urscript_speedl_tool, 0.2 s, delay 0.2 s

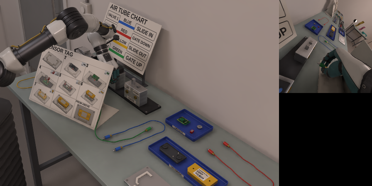R -101 868 1451, 3 100 1, 60 -1 -80, 7, tips 15 35 124, 24 58 125, 6 57 125, -10 42 56, -22 42 51. Base. Camera 1858, 2 54 84, 100 -4 0

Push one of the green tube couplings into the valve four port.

speedl(in_tool([-0.003, 0.003, -0.002, 0.01, 0.00, 0.00]), a=5)
rq_move(255)
set_thumb([0.000, 0.000, 0.000])
set_index([0.000, 0.000, 0.000])
set_middle([0.000, 0.000, 0.000])
set_ring([0.000, 0.000, 0.000])
set_little([0.000, 0.000, 0.000])
set_base([0.007, 0.060, 0.12])
